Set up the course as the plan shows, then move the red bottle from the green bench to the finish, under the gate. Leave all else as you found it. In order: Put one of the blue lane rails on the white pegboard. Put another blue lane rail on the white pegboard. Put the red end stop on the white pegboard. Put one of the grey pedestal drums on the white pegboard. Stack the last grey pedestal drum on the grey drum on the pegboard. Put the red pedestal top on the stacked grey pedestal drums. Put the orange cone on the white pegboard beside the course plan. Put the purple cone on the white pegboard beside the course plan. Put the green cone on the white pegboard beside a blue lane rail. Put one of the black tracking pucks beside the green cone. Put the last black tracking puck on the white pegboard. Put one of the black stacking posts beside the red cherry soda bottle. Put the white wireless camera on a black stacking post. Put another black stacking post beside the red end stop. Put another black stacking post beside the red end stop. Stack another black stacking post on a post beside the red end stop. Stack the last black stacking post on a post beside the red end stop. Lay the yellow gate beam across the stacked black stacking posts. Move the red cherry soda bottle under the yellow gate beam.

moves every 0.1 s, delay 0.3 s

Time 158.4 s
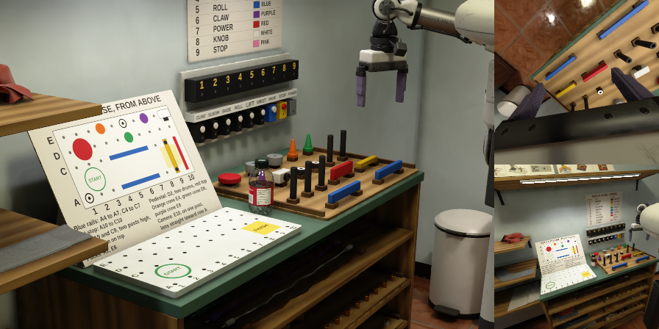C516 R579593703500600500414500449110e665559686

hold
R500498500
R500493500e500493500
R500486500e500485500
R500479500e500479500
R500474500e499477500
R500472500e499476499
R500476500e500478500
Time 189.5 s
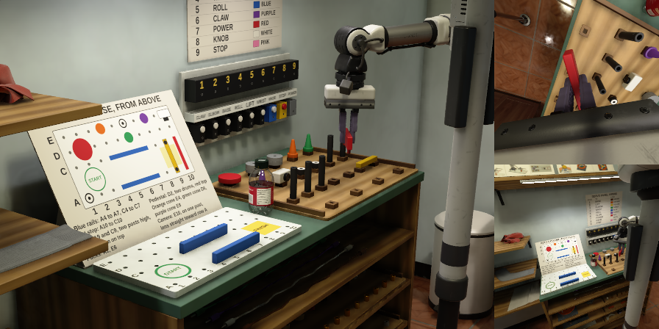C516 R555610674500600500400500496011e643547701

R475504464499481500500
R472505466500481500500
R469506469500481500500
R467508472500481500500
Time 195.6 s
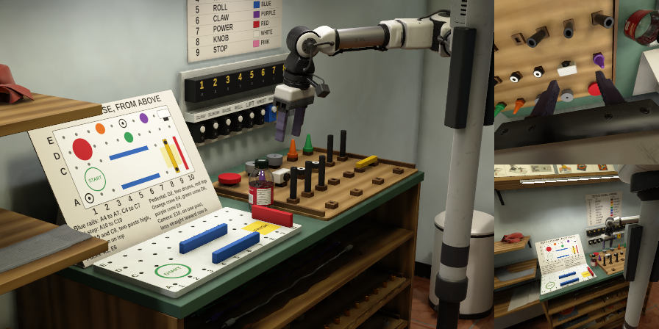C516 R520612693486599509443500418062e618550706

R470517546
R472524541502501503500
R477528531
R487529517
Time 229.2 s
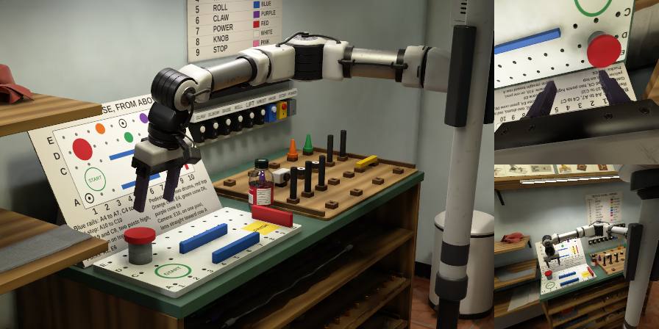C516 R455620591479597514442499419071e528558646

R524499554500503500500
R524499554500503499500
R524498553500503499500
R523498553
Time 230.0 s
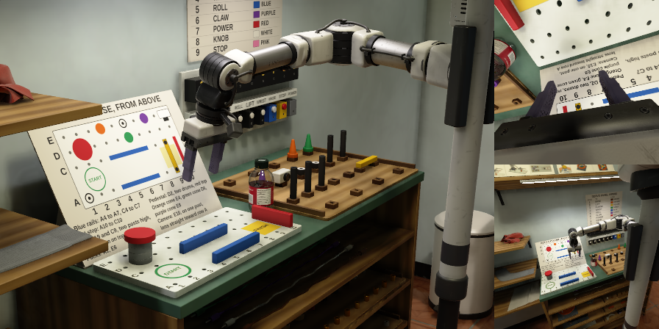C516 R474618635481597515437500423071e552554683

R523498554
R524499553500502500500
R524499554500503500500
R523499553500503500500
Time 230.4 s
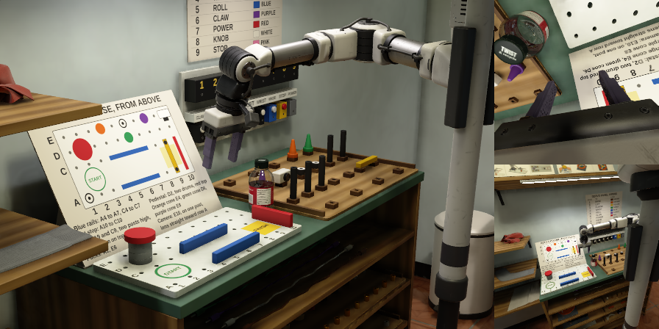C516 R483618657482597516434500425071e569554695

R523498553500503500500
R523498553500503500500
R523498554
R524499554501502499500e533503506
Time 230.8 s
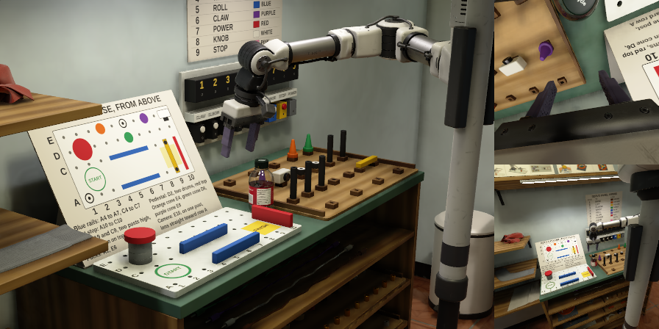C516 R493617679482597516431499427071e586554703

R524499554501503499500
R523499553500503500500
R523498554500503500500
R523499554500503500500
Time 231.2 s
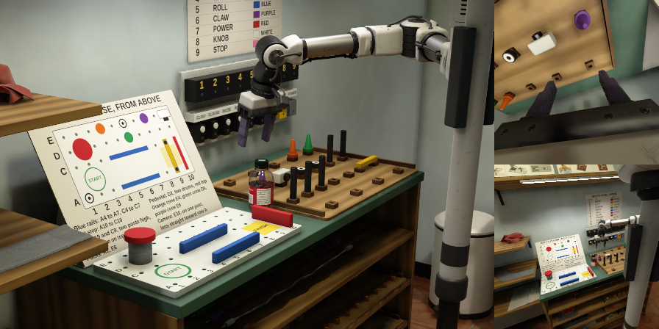C516 R502617701483597517429500430071e600554706

R523499554
R524499554501502500500
R524498553501503500500
R524499553
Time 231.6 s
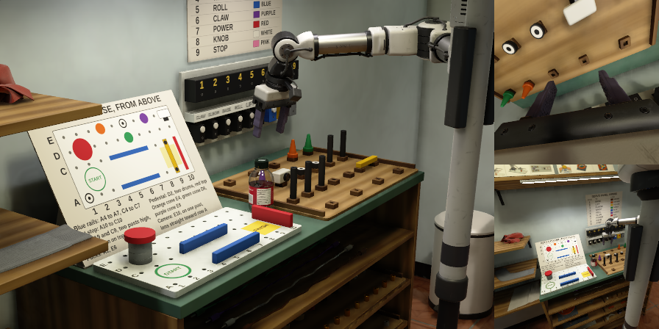C516 R511616723484597517426500433071e611555707

R523500553500502500500
R522506552
R520514547
R514522531
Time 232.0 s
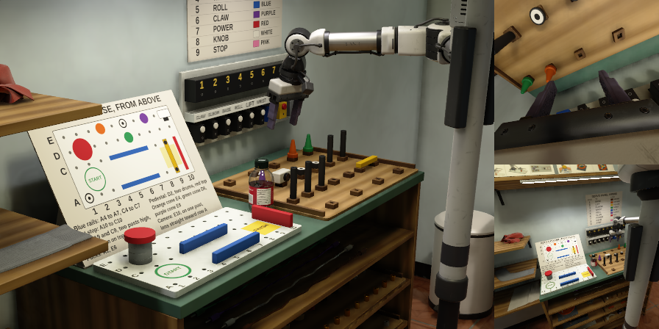C516 R521615745484597518424500435071e617556707

R507525515
R501518504
hold
hold
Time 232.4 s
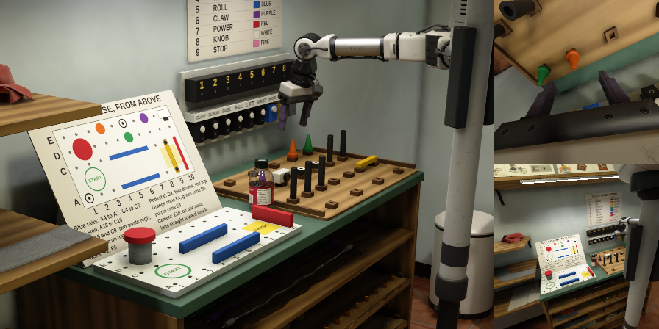C516 R528621762484597518424500436071e617560707

R500500499
R500501499500500500477
R500509500
R500519500
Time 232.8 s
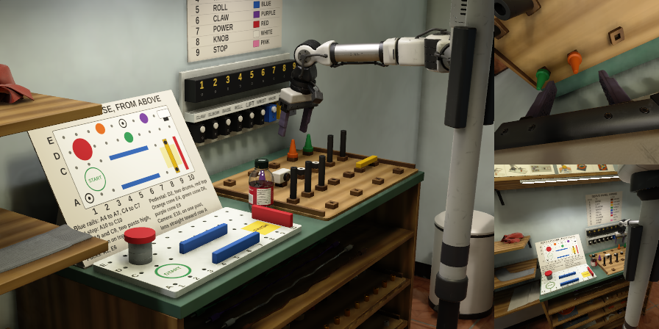C516 R528625762484597518424500436071e616562707

R500528499
R500531499
R500527500e498518499
R500521500
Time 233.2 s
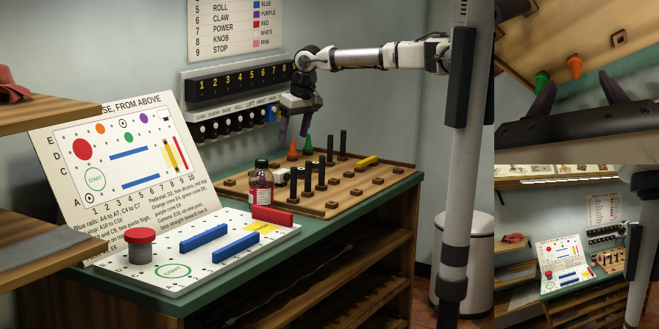C516 R528630762484597518424500436071e616564707

R500512499
R500505500
hold
R500500500
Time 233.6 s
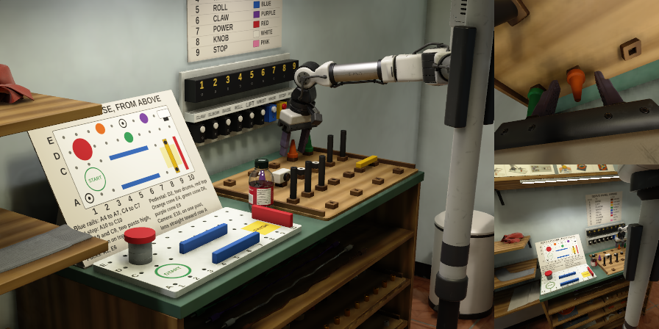C516 R528640762484597518424500436052e616570707

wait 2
R500500500500500500460
R500500500500500500460
R500500500500500500460
R500500500500500500460
R500500500500500500469
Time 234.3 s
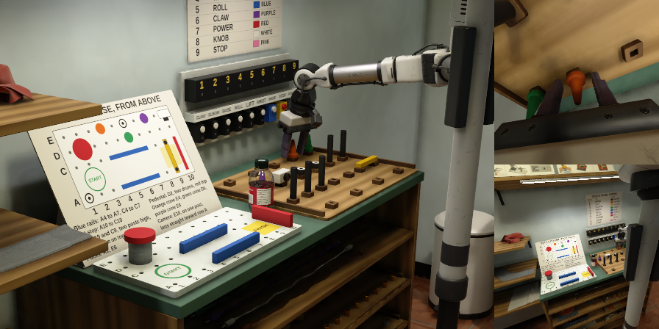C516 R528640762484597518424500436048e615571707

hold
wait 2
R500488500
R499474498
R495462489
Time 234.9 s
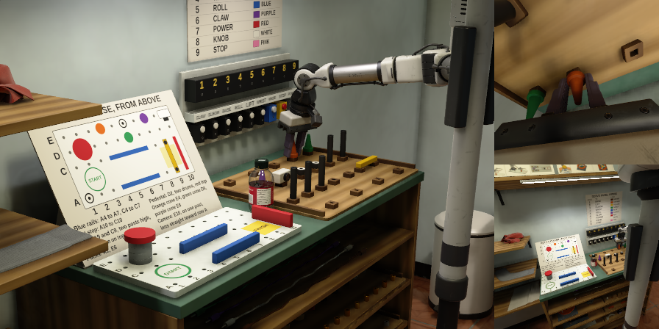C516 R528640762484597518424500436029e615571707

R489459477
R482465464
R479475455500499500500
R476485450500498500500
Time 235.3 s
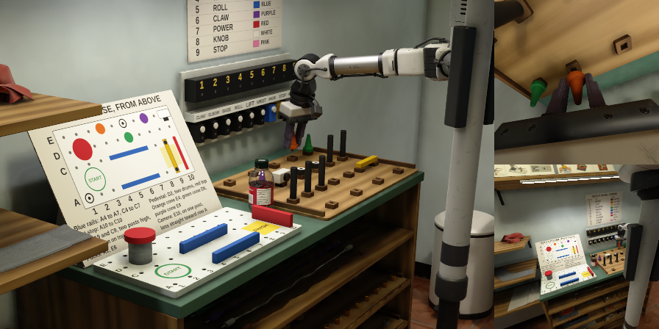C516 R527632760484597519423500436029e617566707

R475491449500497500500
R475494448499497500500
R475495448499497500500
R475495448499497500500
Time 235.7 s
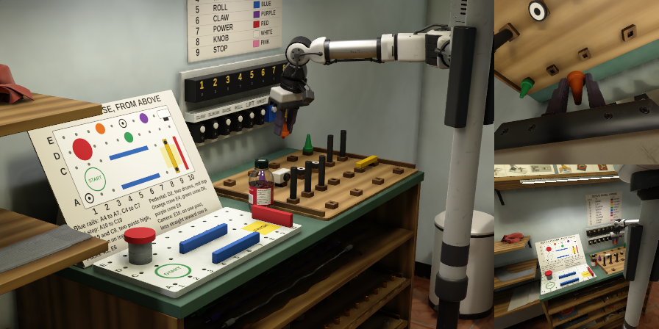C516 R519620743484597519424500435029e616559707

R475495447500497500500
R475496447500497500500
R475497448e472498497
R475498448499497500500e470501496
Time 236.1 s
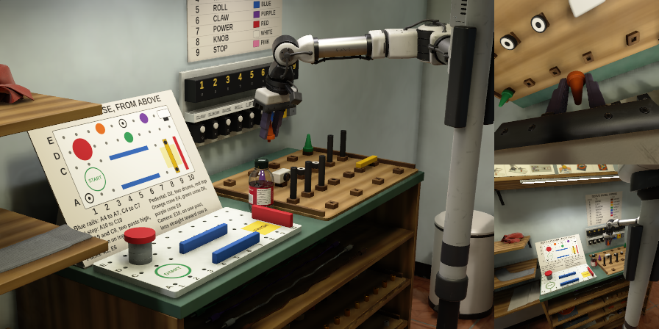C516 R509618722483597518427500432029e610556707

R475498448499497500500e469501495
R475498448500497500500
R475499447500497500500
R475501447500497500500
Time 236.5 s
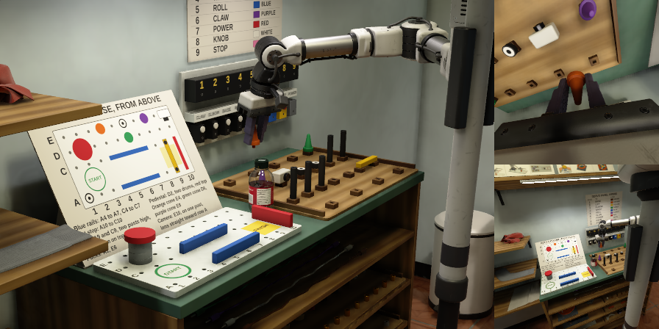C516 R499617700483597517430500429029e599555706

R475502448500497500500
R475503448500497500500
R476503448
R476504448499498500500
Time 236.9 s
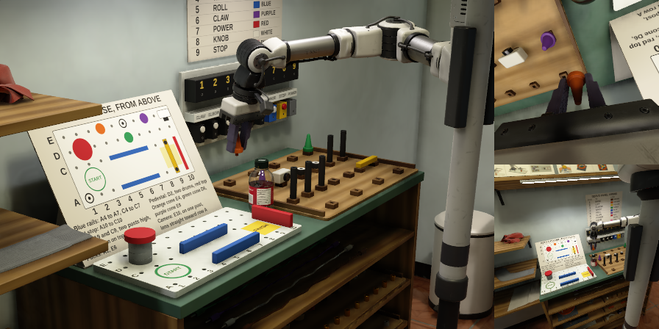C516 R489617678482597517433500426029e584554702

R475505448500497500500
R475506448500497500500
R475506448500497501500e462508472
R475507448500497501500
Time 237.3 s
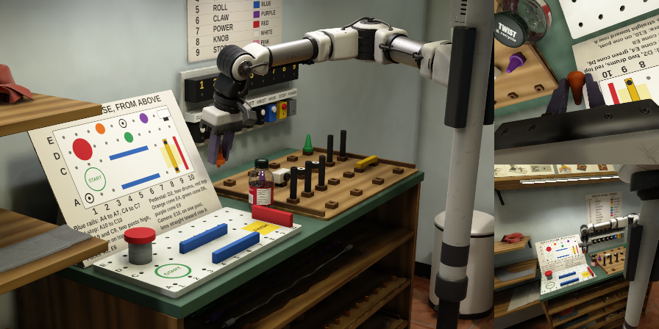C516 R479618657482597516435500424029e568554695

R475508448500497500500
R475508448500497500500
R476508448
R476508448500498501500
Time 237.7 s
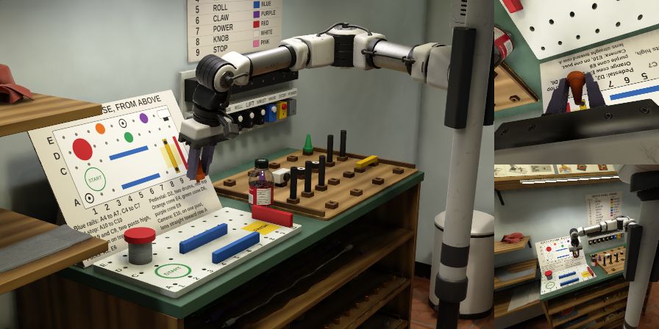C516 R469621635481597515438500421029e552557683

R476509449500498501500
R477516453500498501500
R480524459
R488528474
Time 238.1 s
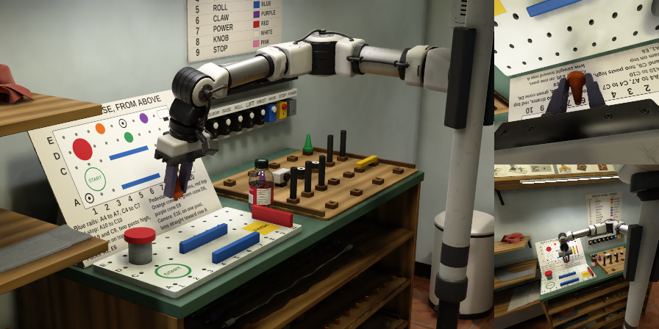C516 R459624614481597515441500420029e538559666

R495526489
R499517498
hold
hold
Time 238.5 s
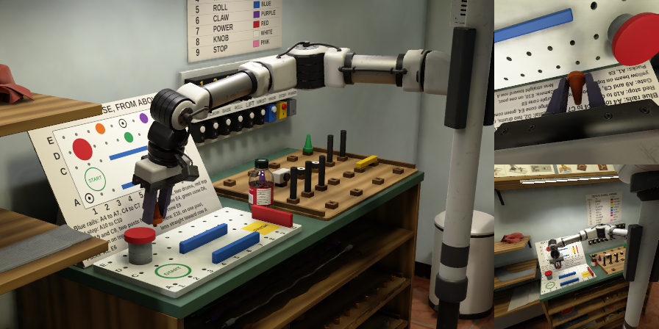C516 R452632597480597514442500419029e529564650

hold
R500501501
R500504501
R500506501
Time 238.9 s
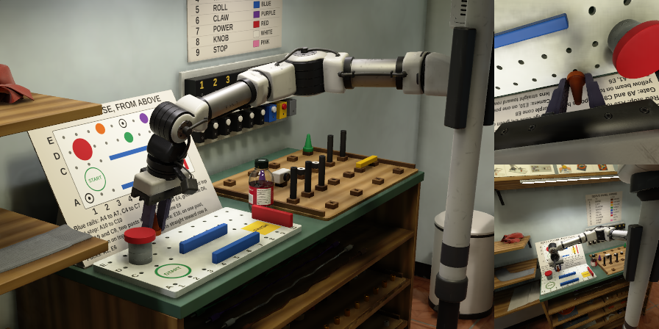C516 R451637596480597514442500419029e529566650

R500506500
R500506500
R500506500
R500506500
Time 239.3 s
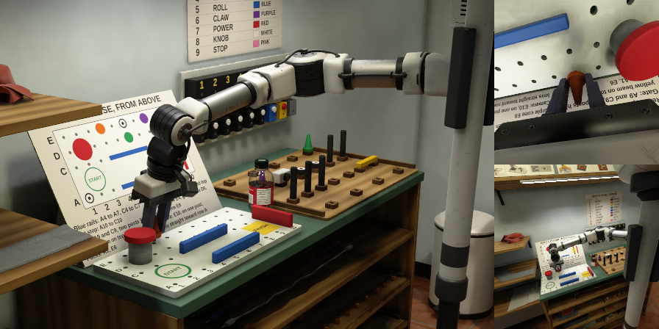C516 R451638597480597514442500419029e529567650

R500506500
R500506500
hold
hold
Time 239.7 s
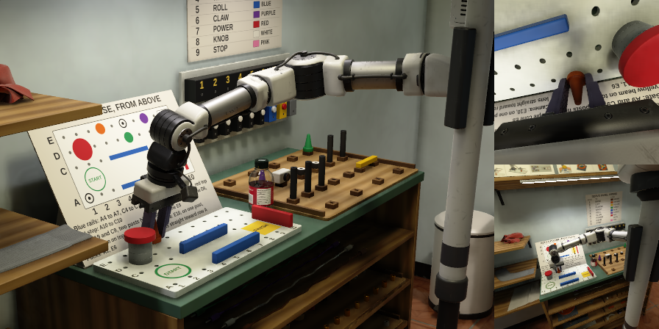C516 R451641597480597514442500419029e529568649

hold
hold
R500501500500500500520
hold
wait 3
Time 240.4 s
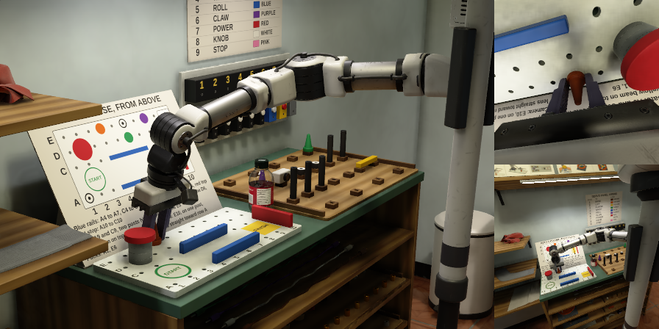C516 R451642597480597514442500419028e529569649

hold
R500492500
R500477500
R501462503
R505453508500500499500
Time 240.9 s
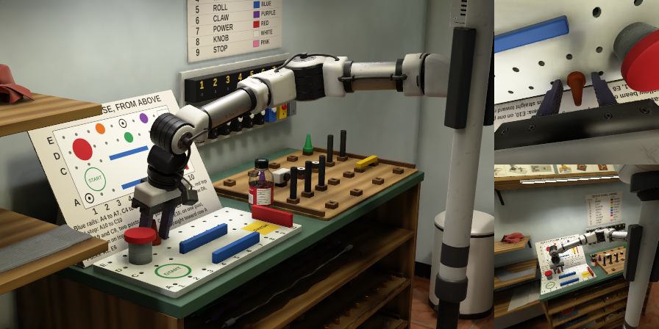C516 R451642597480597514442500419048e529569649

R511454517499500498500e509480521
R518460528498500497500
R523471537498500497500
R527483542498500497500
